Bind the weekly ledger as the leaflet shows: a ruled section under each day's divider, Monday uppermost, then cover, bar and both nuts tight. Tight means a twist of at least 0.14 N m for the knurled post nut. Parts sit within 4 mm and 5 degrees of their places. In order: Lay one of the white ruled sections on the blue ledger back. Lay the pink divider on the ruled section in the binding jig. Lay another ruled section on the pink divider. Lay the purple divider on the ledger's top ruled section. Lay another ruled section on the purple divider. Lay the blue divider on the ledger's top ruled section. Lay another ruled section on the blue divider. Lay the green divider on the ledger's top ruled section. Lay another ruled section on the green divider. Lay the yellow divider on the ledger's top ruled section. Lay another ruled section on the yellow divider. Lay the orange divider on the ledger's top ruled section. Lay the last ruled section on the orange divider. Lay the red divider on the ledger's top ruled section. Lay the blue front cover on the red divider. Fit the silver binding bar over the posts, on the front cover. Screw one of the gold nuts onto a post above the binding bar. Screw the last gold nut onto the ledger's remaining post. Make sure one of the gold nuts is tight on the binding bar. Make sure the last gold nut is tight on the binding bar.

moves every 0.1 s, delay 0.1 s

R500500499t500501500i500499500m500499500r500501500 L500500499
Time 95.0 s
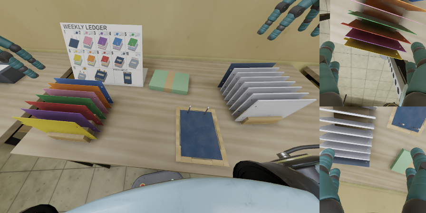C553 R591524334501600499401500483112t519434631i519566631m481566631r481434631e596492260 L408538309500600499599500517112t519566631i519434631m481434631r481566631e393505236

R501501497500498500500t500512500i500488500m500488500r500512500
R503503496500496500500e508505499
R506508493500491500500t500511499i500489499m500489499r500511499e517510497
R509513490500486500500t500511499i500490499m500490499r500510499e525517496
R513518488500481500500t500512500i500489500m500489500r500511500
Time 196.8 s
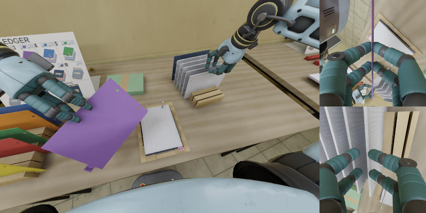C553 R562566351490595531530532410012t519473631i519501627m481501627r481473631e618525277 L458551287565573481449561561000t519504630i519494630m481494630r481505630e393503227

L518511508491486485500
L517511508491486485500
L517512508491486485500
L517514508491486486500
L518516508491486486500
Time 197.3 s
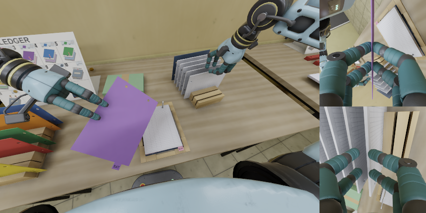C553 R562566351490595531530532410012t519473631i519501627m481501627r481473631e618525277 L466555290581557486453577542000t519504630i519494630m481494630r481505630e390507231

L518518508490486487500
L518521507490485487500
L518523507490485487500
L518524507491485487500
L518524507491485487500
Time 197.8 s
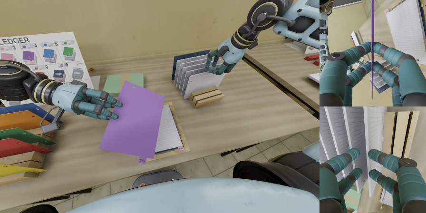C553 R562566351490595531530532410012t519473631i519501627m481501627r481473631e618525276 L473563294592540496462590523000t519504630i519494630m481494630r481505630e386514236

L519524506491485487500
L519524506490485487500
L519524506490485487500
L518524506490485488500
L517524506491486488500t500481489
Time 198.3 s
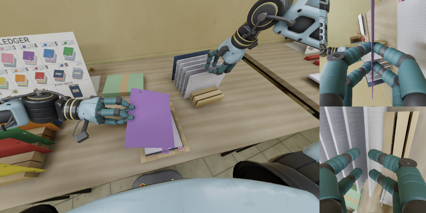C553 R562566351490595531530532410012t519473631i519501627m481501627r481473631e618525276 L481572297597523511477597504000t519504630i519494630m481494630r481505630e381526243

L514527505493489488500e495536518
L511529503495491489500
L507527501498495491500e500526518
L503521500500497493500
L501513499
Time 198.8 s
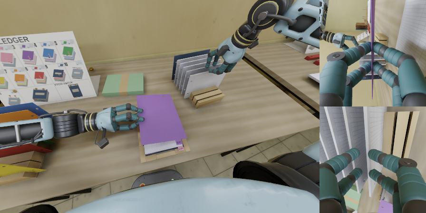C553 R562566351490595531530532410012t519473631i519501627m481501627r481473631e618525276 L486581300597510522492599494000t519504630i519494630m481494630r481505630e380538249

hold
hold
hold
hold
L499502499e502496504
L499504499499500501500
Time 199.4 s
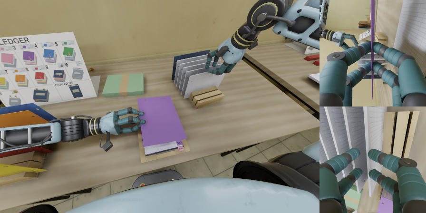C553 R562566351490595531530532410012t519473631i519501627m481501627r481473631e618525276 L486584300597507523494600494000t519504630i519494630m481494630r481505630e380540250

L498507500
L498507500e504495507
L498506500
L499503499
hold
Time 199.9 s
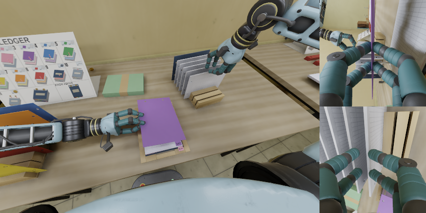C553 R562566351490595531530532410012t519473631i519501627m481501627r481473631e618525276 L486587300597508523493600493000t519504630i519494630m481494630r481505630e381538252

hold
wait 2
L501501498e502497504
L501502498
L501504498e503497507
L500505498
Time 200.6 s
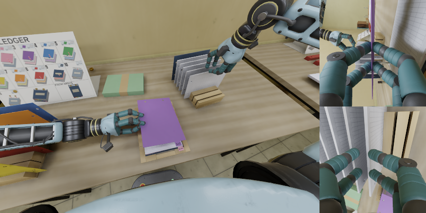C553 R562566351490595531530532410012t519473631i519501627m481501627r481473631e618525276 L486587300597508523493600493000t519504630i519494630m481494630r481505630e382538253

L500507498e504498509
L500508499
L500509499e506497511
L500508499
L500508500498500500500e507495511
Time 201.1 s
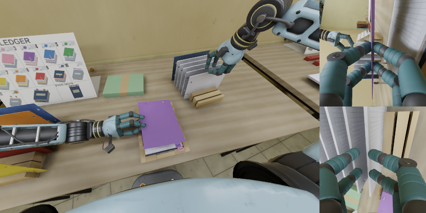C553 R562567351490595531530532410012t519473631i519501627m481501627r481473631e618526276 L486591300597508523493600493000t519504630i519494630m481494630r481505630e383538256

L500507500497500501500
L500507500496500501500e508492511
L500506499496500501500
L500505499497500501500e507492510
hold
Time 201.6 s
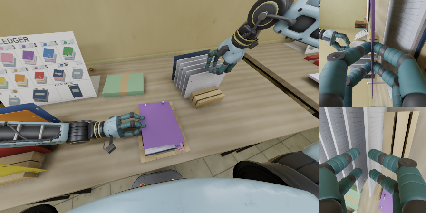C553 R562566350490595531530532410012t519473631i519501627m481501627r481473631e618525276 L486593300597510522492599489000t519504630i519494630m481494630r481505630e386534260

hold
Lt500482490i500534474m500533474
hold
hold
L499500499499500502500t500490495i500519489m500519489r500482490
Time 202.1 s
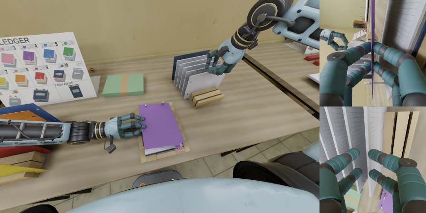C553 R562567350490595531530532410012t519473631i519501627m481501627r481473631e618526276 L486594300597511522492599488000t519505630i519494630m481494630r481505630e386534261

L499501498499501505500t500499500i500499500m500500501r500499500
L500502497498501509500t500502500i500498500m500498500r500502500
L500503495498501512500t500504500i500496500m500496500r500504500
L501503495497501514500t500506499i500495499m500495499r500506499
L500503494497502515500t500507500i500495500m500494500r500506500
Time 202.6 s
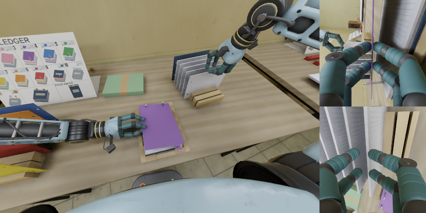C553 R562567350490595531530532410012t519473631i519501627m481501627r481473631e618525276 L486595299596520521482597486003t519509631i519490630m481490631r481508631e387529260

L500503494497503516500m500497500
L499503493497503516500i500499501
L499503492497503516500e513474498
L498502491497503514500t500499500
L497501490498504511500e509482497
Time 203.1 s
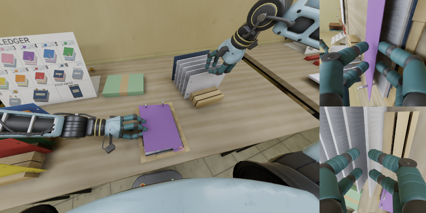C553 R562566350490595531530532410012t519473631i519501627m481501627r481473631e618526276 L486597297590541516461591483013t519515631i519486631m481486631r481513631e392518260

L497500489499505508500
L496500488500505506500e507487498
L496500488499505505500e507488497
L494500488499506505500
L493499489499507504500e508487497
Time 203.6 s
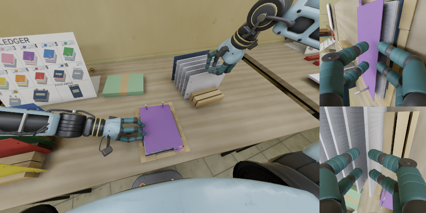C553 R562567351490595531530532410012t519473631i519501627m481501627r481473631e618526276 L484597292586551510451586485011t519514631i519486631m481486631r481513631e395513258

L490498491500508503500
L487497493500508502500
L487497494500507502500e505491495
L488498496500506502500
L492499497
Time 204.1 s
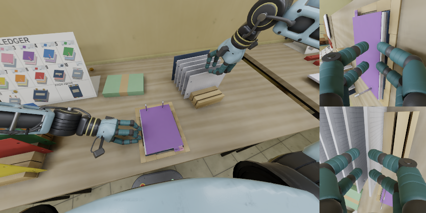C553 R562566351490595531530532410012t519473631i519501627m481501627r481473631e618525276 L480597289584554502447584489011t519514631i519486631m481486631r481513631e397508256

hold
hold
hold
L499496500501502501500e501498499
L497491502502505503500t500496499i500509497m500508498r500493498
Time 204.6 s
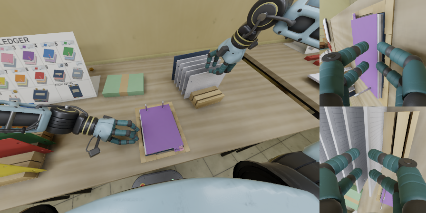C553 R562566351490595531530532410012t519473631i519501627m481501627r481473631e618525276 L479596289584555499445583491011t519514631i519486631m481486631r481513631e398507256

L495482504505509505500t500498500i500502500m500502500r500498500e509485491
L492474506507513508500t500494498i500511496m500510496r500490496e513479487
L490468507509516509500t500501501i500498501m500498501r500502501e512479482
L489465508510517511500t500496498i500508497m500508497r500493497e510481482
L488464509510518511500t500502501i500495502m500496502r500504502e506486483
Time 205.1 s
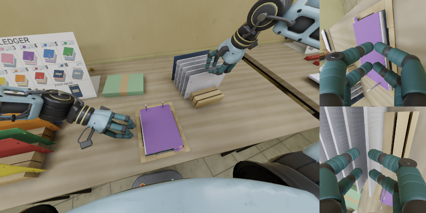C553 R562566351490595531530532410012t519473631i519501627m481501627r481473631e618525276 L475587291577563491437578508000t519510630i519493629m481492629r481508629e402500250

L487463509510519511500e502491485
L483464509510519511500e497497487
L477467509510519511500t500501501e492503488
L468471508510519511500e486508489
L461475507510519511500e482513490
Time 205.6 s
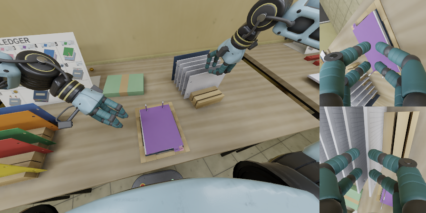C553 R562567351490595531530532410012t519473631i519501627m481501627r481473631e618526276 L468574295563576483432564535007t519512631i519489631m481489631r481511631e401499244

L454477507510519512500e479517491
L451479507510518512500e479519492
L449480506510518512500
L449481505510519512500
L450481505510519512500
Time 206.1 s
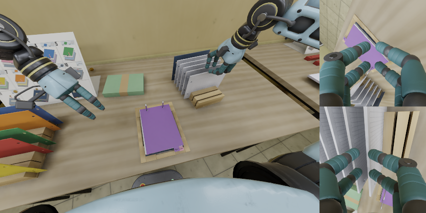C553 R562566351490595531530532410012t519473631i519501627m481501627r481473631e618525276 L448565298546587481435547560007t519512631i519489631m481489631r481511631e394504240

L451480505510519512500
L452480505510519512500
L452480505510520512500
L451480505510520512500
L450481505509519512500
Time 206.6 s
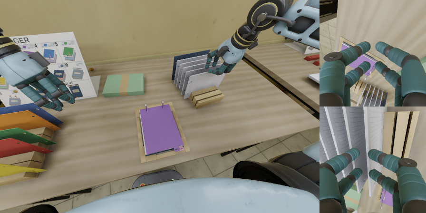C553 R562566351490595531530532410012t519473631i519501627m481501627r481473631e618525276 L428558301527595485448527581007t519512631i519489631m481489631r481511631e393505236

L448484504509518511500
L445489503508516510500
L441495502507514509500
L437501501506512507500
L433505500505511507500
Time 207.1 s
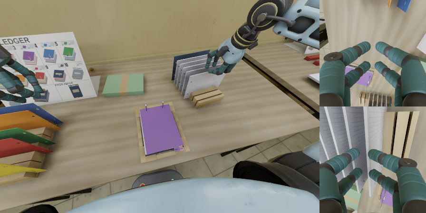C553 R562566351490595531530532410012t519473631i519501627m481501627r481473631e618525276 L406553303512599492463512592007t519512631i519489631m481489631r481511631e390508232

L431508499505510506500
L431509498504509506500
L432509498504509506500
L437510498504508506500
L444512498504508506500
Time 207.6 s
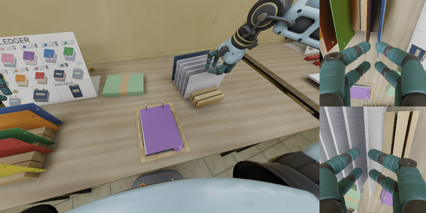C553 R562566351490595531530532410012t519473631i519501627m481501627r481473631e618525276 L379556303504600497474504597007t519512631i519489631m481489631r481511631e385514230

L459518498
L474522499502504503500
L487522499
L495517499
L499510499
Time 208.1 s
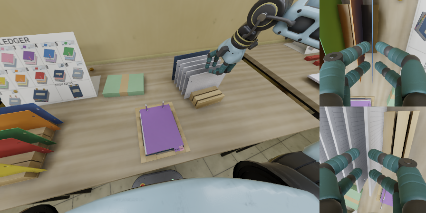C553 R562566351490595531530532410012t519473631i519501627m481501627r481473631e618525276 L367563303501600500479500598007t519512631i519489631m481489631r481511631e383518229

hold
hold
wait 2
R500503500
R500507500
R501514500
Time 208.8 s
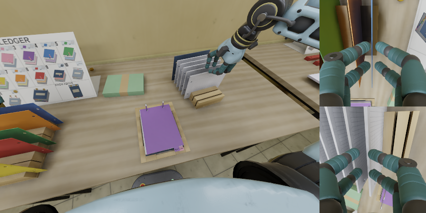C553 R562567351490595531530532410012t519473631i519501627m481501627r481473631e618526277 L367565303501600500479500598007t519512631i519489631m481489631r481511631e383519229

R501519499
R501520499
R501517499
hold
R500505499
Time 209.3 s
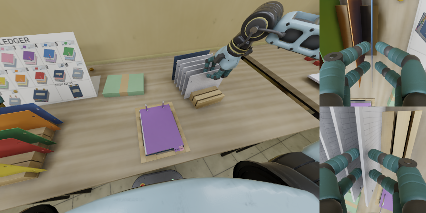C553 R562574351491595531530532410012t519473631i519501627m481501627r481473631e619528277 L367565303501600500479500598007t519512631i519489631m481489631r481511631e383519229

hold
hold
hold
Rt500509500i500496496m500496496r500508500
Rt500514500r500509500
Rt500514500r500509500
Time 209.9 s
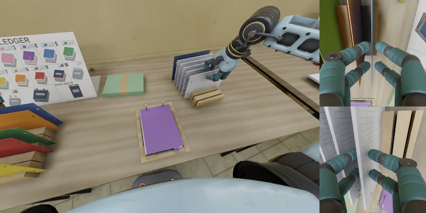C553 R562574351490595531530532410006t519477632i519499625m481499625r481477632e619528277 L367565303501600500479500598007t519512631i519489631m481489631r481511631e383519229

Rt500515498m500498498r500509499
Rt499516497i500497498m500496498r500510499
Rt499516496i500494496m500493496r500510498
Ri500491494m500490494r500511497
Ri500488492m500488492
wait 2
R501497499
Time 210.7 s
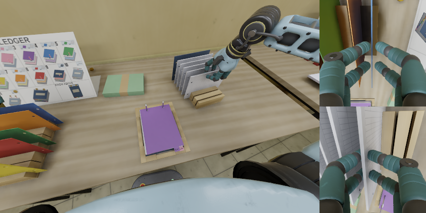C553 R562574351490594531531533411000t518486634i519499624m481500624r481485632e619528277 L367565303501600500479500598007t519512631i519489631m481489631r481511631e383519229

R500493499
R500484499
R500474499
R500464499
R500459498
R498459497498501501500
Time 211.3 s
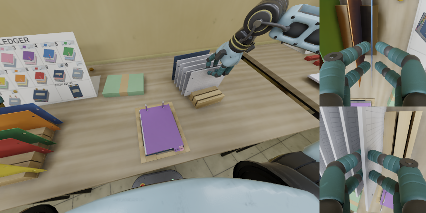C553 R562566351490595531531533411000t518486634i519500624m481500624r481485632e617524276 L367565303501600500479500598007t519512631i519489631m481489631r481511631e383519229

R495464495496503502500
R492474491493506504500i500496498m500497499
R488484487490509505500i500494497m500495498e492491506
R486492484488511506500i500491496m500493497
R485497482486512507500m500490495r500511496
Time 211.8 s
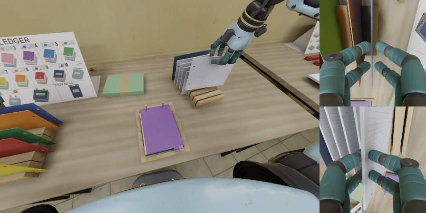C553 R559555348488596524523527406000t518488633i519501625m481500625r481485632e614519278 L367565303501600500479500598007t519512631i519489631m481489631r481511631e383519229

R485499481486513508500m500489494
R485500480485513509500i500490494m500489492
R484500479485513509500
R484501479485513509500
R485501480485513509500
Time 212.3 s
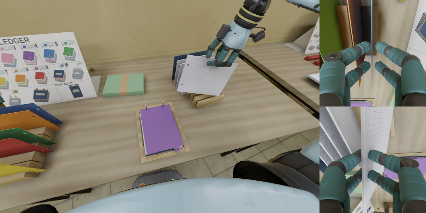C553 R553555341480598508504509401000t518487633i519501624m481498624r481484632e613518279 L367565303501600500479500598007t519512631i519489631m481489631r481511631e383519229

R485502480485513509500
R485504481485513509500
R485506482485513508500
R485507484485513508500
R485508485485513509500
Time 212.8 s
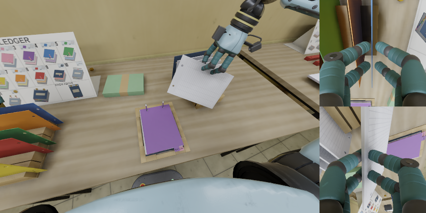C553 R546557333469595493486489402000t518487633i519501624m481498624r481484632e613518280 L367565303501600500479500598007t519512631i519489631m481489631r481511631e383519229

R485509485485513509500
R485510486485513509500
R486510486485513509500
R486510486485513509500
R486510486485513509500
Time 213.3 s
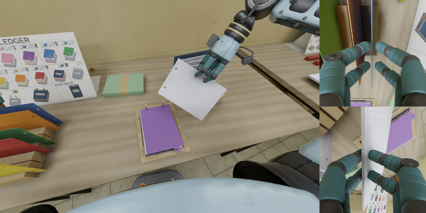C553 R540561328456588481472467410000t518487633i519501624m481498623r481484632e614521280 L367565303501600500479500598007t519512631i519489631m481489631r481511631e383519229

R486509486485513509500
R486509486485513509500
R486509486485513509500
R486510486485513509500
R486511486485513509500
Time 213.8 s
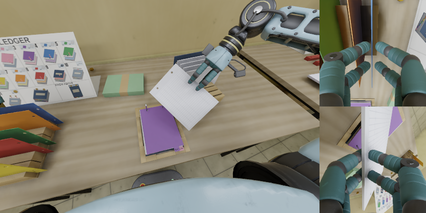C553 R534564323442577474462446425000t518487633i519501624m481498623r481484632e617526279 L367565303501600500479500598007t519512631i519489631m481489631r481511631e383519229

R486510486485513509500e508517497
R486509486485513508500
R486509486485513508500
R487510486485513508500
R487510485485513509500
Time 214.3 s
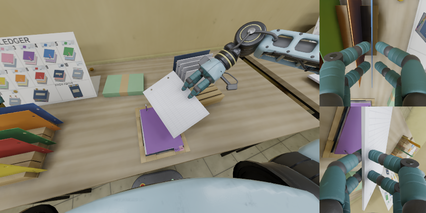C553 R527569317429564471457428446000t518487633i519501624m481498623r481484632e620532277 L367565303501600500479500598007t519512631i519489631m481489631r481511631e383519229

R487511485485513509500
R487513485486513509500
R488515486486512508500
R490519487488511508500
R492522488488510507500
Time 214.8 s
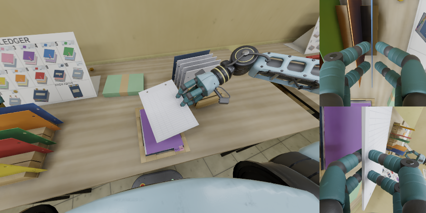C553 R522574312418550473459414469000t518487633i519501624m481498623r481484632e623539274 L367565303501600500479500598007t519512631i519489631m481489631r481511631e383519229

R493525489490509506500
R494525491491509505500
R495521492493507504500
R497515494494505503500
R498509496
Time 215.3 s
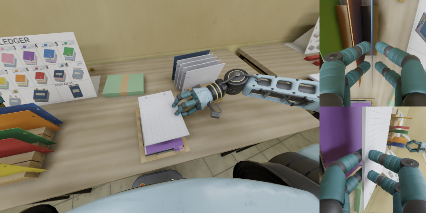C553 R519583309411540477463408485000t518487633i519501624m481498623r481484632e624543273 L367565303501600500479500598007t519512631i519489631m481489631r481511631e383519229

hold
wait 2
R501499499
hold
hold
R500503498500500501500
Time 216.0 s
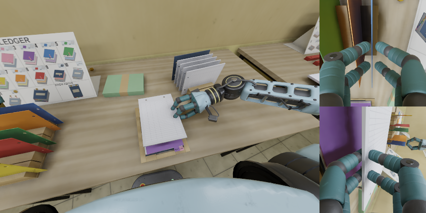C553 R518585308410538478463408488000t518487633i519501624m481498623r481484632e624544273 L367565303501600500479500598007t519512631i519489631m481489631r481511631e383519229

R500507498500499502500
R500510497499499503500
R500511497
R500508497499499502500
R500504498
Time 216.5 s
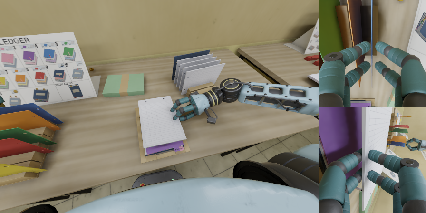C553 R518588307410536476466407488000t518487633i519501624m481498623r481484632e624544274 L367565303501600500479500598007t519512631i519489631m481489631r481511631e383519229

hold
hold
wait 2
R500499499501500499500
R500500499
R500501499
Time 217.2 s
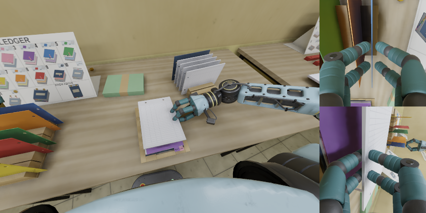C553 R518589307410536476466407488000t518487633i519501624m481498623r481484632e623543275 L367565303501600500479500598007t519512631i519489631m481489631r481511631e383519229

R500503500500499500500
R500505500
R500506500
R500507499500500499500e496493506
R501507499499500498500
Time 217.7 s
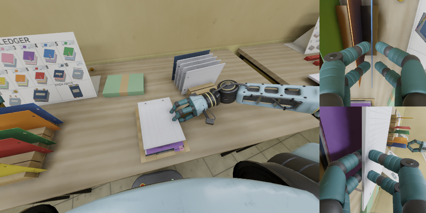C553 R517591308410537475465407488000t518487633i519501624m481498623r481484632e622542277 L367565303501600500479500598007t519512631i519489631m481489631r481511631e383519229

R501507499499500496500
R501507499499500495500
R501506499499500495500
R500505499499500496500
R500504499499500497500
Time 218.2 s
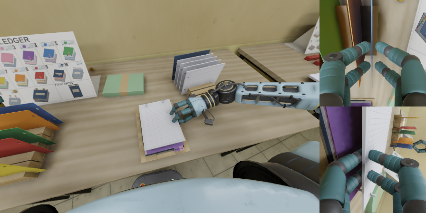C553 R518593307413541475460409489000t518487633i519501624m481498623r481484632e621539279 L367564303501600500479500598007t519512631i519489631m481489631r481511631e383519229

hold
R500501499500500499500
hold
hold
R501499499t500497499i500500502m500504503r500492500
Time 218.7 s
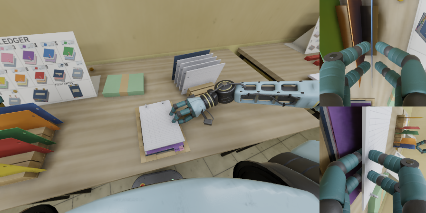C553 R517594308413543475458410489000t518487633i519501624m481498623r481484632e620538280 L367564303501600500479500598007t519512631i519489631m481489631r481511631e383519229

Rt500490498i500498502m500506505
Rt500492497i500496501m500507505r500493499
Rt500492496i500498501m500504502r500492499
Rt500490497i500501501m500500499r500495500
Rt500485499i500503501m500498499r500498501
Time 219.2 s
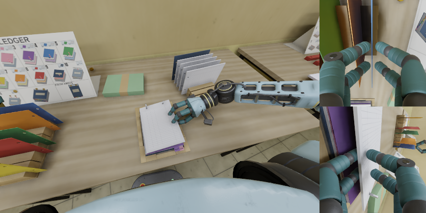C553 R517594308413543475458410489009t518473630i519499627m481503627r481473632e620538279 L367564303501600500479500598007t519512631i519489631m481489631r481511631e383519229

Rt500480500m500497498
Rt500492503m500498499r500502500
Rt500504503r500504500
Rt500511504r500506500
Rt500513502r500507499
